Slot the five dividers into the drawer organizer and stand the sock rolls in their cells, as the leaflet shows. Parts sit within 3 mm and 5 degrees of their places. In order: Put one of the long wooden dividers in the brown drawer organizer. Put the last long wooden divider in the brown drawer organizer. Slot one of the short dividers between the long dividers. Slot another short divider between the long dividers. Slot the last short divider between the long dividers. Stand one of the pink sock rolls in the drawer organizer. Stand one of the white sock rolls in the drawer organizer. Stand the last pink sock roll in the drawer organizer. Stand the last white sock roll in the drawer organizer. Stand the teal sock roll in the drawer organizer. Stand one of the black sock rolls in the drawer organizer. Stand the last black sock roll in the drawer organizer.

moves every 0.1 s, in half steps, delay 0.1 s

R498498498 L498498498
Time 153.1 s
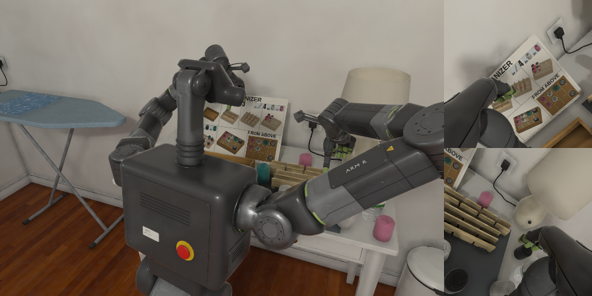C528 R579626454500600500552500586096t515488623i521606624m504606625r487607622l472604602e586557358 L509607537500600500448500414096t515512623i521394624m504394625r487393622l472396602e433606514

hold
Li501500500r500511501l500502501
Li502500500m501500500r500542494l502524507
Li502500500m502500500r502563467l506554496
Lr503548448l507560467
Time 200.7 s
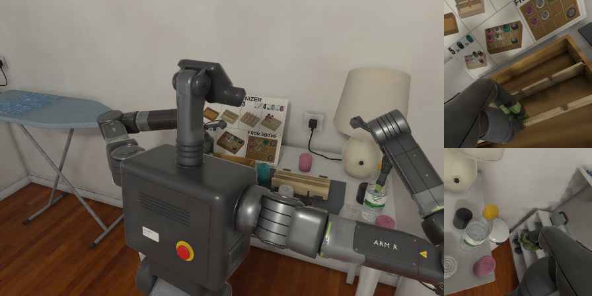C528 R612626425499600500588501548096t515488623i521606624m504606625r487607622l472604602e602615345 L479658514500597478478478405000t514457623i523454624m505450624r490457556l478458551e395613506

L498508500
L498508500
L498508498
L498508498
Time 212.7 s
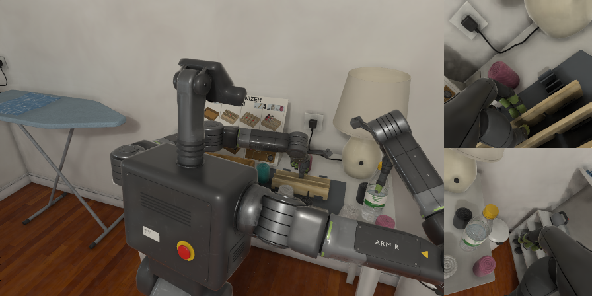C528 R613626425499600500588501548096t515488623i521606624m504606625r487607622l472604602e602615345 L572673504500600501461501408018t515469624i523437625m506437625r490460566l479461560e483620494

hold
hold
L498498496t500496500i500504500m500505500
hold
L497496494t500496500i500504500m500505500
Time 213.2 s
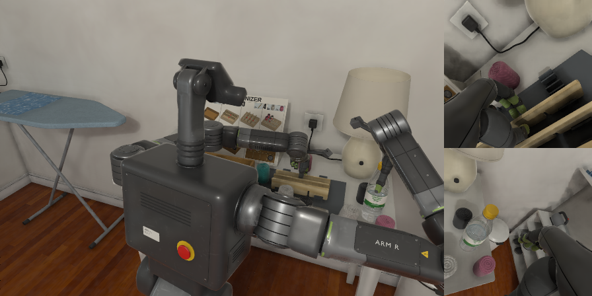C528 R612626425499600500588501548096t515488623i521606624m504606625r487607622l472604602e602615345 L572673504500600501462501408013t515467624i524439625m506439625r490460566l479461560e483620494

L495496494t500497500i500504500m500505500
Lt500497500i500504500m500505500
Lt500497500i500504500m500505500
Lt500496500i500504500m500505499
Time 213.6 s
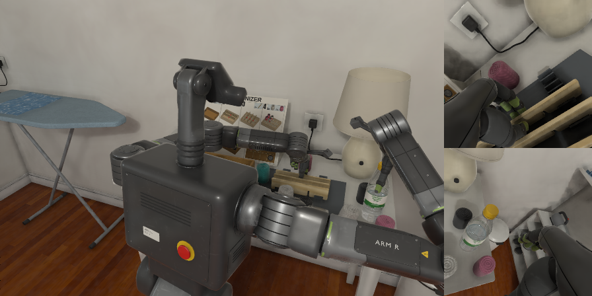C528 R612626425499600500588501548096t515488623i521606624m504606625r487607622l472604602e602615345 L572673503500600501461501408004t515464624i524444625m506445626r490460566l479461560e483620494

Lt500501500i500504500m500500499
Lt500498499i500501500m500502499
Lt501486495i499504498m499507497r500500499l500500499
Lt503473489i497510495m499513494r500500497l501500497
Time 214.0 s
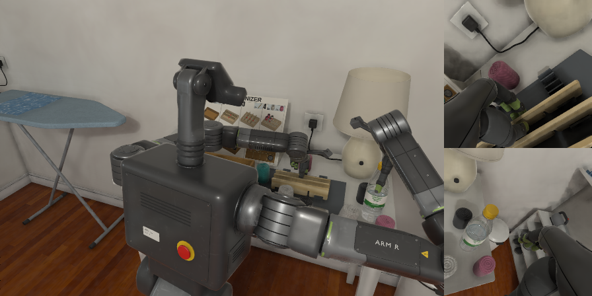C528 R613626425499600500588501548096t515488623i521606624m504606625r487607622l472604602e602615345 L572673503500600501461501408003t515464624i524447625m506447625r490460566l479461560e483620494

Lt504467484i496514493m498516491
Lm498517490r500500497l501499497
Li498515493r500500497
Ll500500498
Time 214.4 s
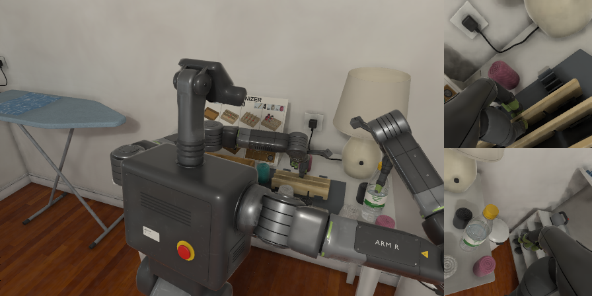C528 R612626425499600500588501548096t515488623i521606624m504606625r487607622l472604602e602615345 L572673503500600501461501408000t515461624i521447625m507447625r491460562l479460556e483620494

Lr500500497l500500498
hold
Li496514493r500499497l500499498
L498496498
L498490498
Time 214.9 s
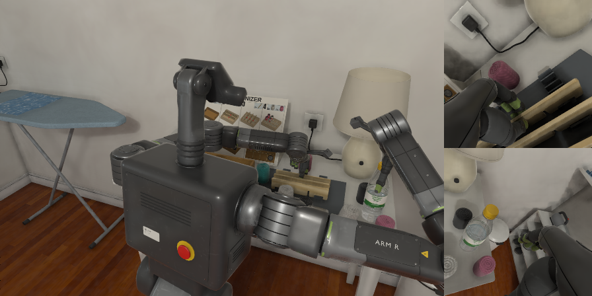C528 R612626425499600500588501548096t515488623i521606624m504606625r487607622l472604602e602615345 L572673503500600501462501408000t516461624i524447625m507447625r491460558l479460553e483620494

L498480498r499499499l500499499e504484500
L498470498
L496462498
L496458500i496513494r500499499l500499499
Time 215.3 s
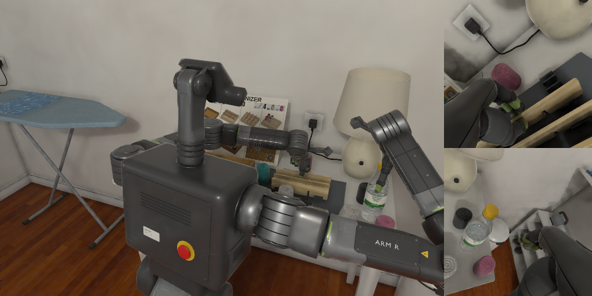C528 R613626425499600500588501548096t515488623i521606624m504606625r487607622l472604602e602615345 L572670503500600501461501408000t516461624i524447625m507447625r490459557l479459552e483618494

L496458500
L496460500
L494458501i498515493r500499499
L494460501
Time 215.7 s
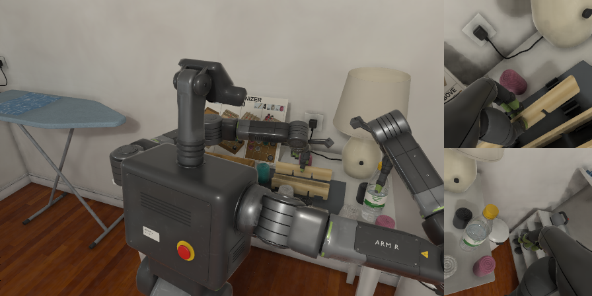C528 R612626425499600500588501548096t515488623i521606624m504606625r487607622l472604602e602615345 L572661503500600501462501408000t516461624i522447625m507448625r490458556l478458551e483614495

L494460501
L494462503
L494466503i495513494
L494474501e502480498
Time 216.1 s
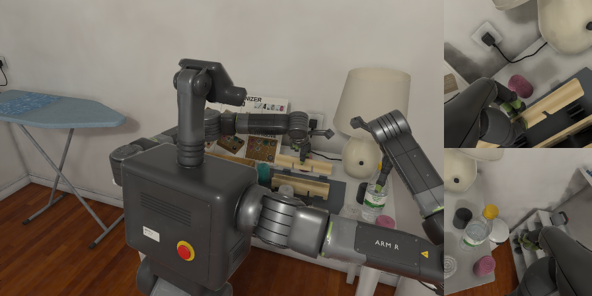C528 R612626425499600500588501548096t515488623i521606624m504606625r487607622l472604602e602615345 L571653503500600501461501408000t516461624i526448625m507447625r490457555l478458551e482610495

L496480500
hold
hold
hold
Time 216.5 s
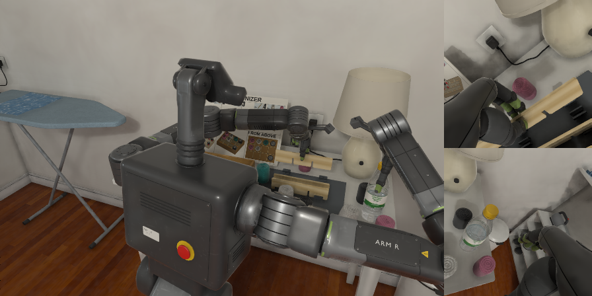C528 R612626425499600500588501548096t515488623i521606624m504606625r487607622l472604602e602615345 L571650504500600501462501408000t516461624i525447625m507447625r490457555l478458551e482607495

L488496501500506500500
L476492501500514500500
L462490504500522500500
L452488505500526498500
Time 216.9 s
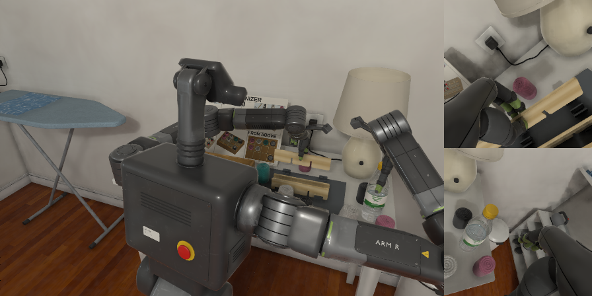C528 R613626425499600500588501548096t515488623i521606624m504606625r487607622l472604602e602615345 L569649504500600501457501410000t516461624i525447625m507447625r490457555l478458551e479607498

L448490506500528498500
L450490503500530500500
L454492503500530500500
L454492505500528498500
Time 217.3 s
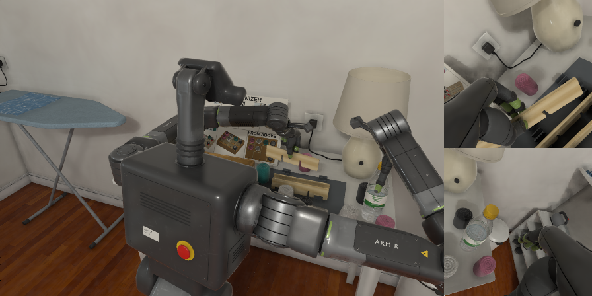C528 R612626425499600500588501548096t515488623i521606624m504606625r487607622l472604602e602615345 L559648505501600501440501420000t516461624i525447625m507447625r490457555l478458551e466608506

L452496505500528498500
L454496505500530500500e442502520
L456498505500530500500
L458498505500528500500i495514493
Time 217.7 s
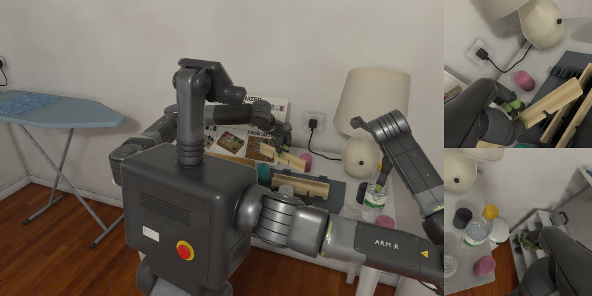C528 R612626425499600500588501548096t515488623i521606624m504606625r487607622l472604602e602615345 L550647506502600501424502435000t516461624i525447625m507447625r490457555l478458551e453609511

L458498503498528500500
L460498502498528500500
L460498504500530498500
L462498504500530498500
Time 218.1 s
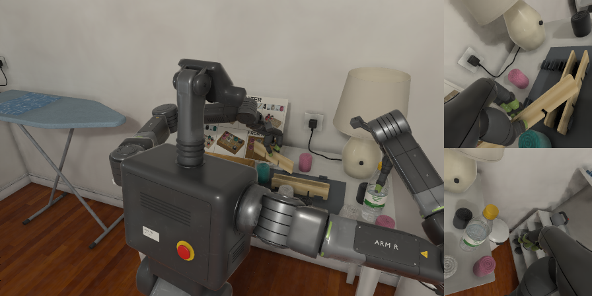C528 R612626425499600500588501548096t515488623i521606624m504606625r487607622l472604602e602615345 L541647507502600500412502452000t516461624i522446625m507448625r490457555l478458551e442611513

L462498504500528498500t503470485i498516493m498516491
L462500504500528498500
L460500504500530500500e456502501
L460500504500530500500
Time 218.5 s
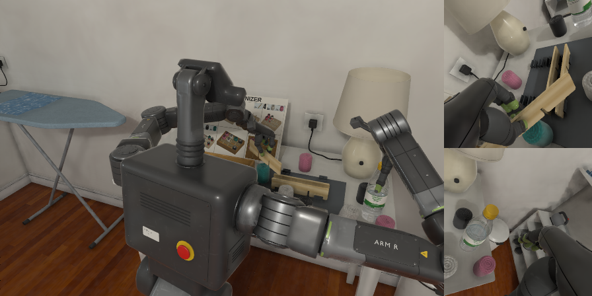C528 R612626425499600500588501548096t515488623i521606624m504606625r487607622l472604602e602615345 L534647508504600500404503472000t516461624i521446625m506448625r490457555l478458551e432613514

L460500504500528498500
L460500502500528498500
L458500503500530500500
L456500505500530500500
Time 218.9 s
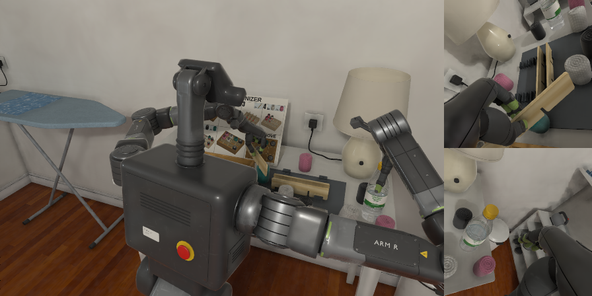C528 R612626425499600500588501548096t515488623i521606624m504606625r487607622l472604602e602615345 L526648509504600500400504493000t516461624i520446625m506448625r490457555l478458551e423615514

L456502505500528500500t502470485i499517492m498515491
L454502503500528498500
L454502503500528498500
L452504505500526500500t501470485i502518492
